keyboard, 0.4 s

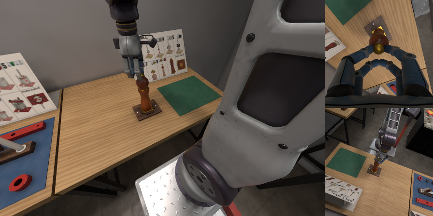R -108 252 402, 0 100 0, -2 0 -100, 19, tips 19 -17 146, 18 18 146, -18 6 143, -18 -5 142. Camera 483, 0 76 65, 100 0 0

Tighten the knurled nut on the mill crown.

> d1 w5 e16 x15
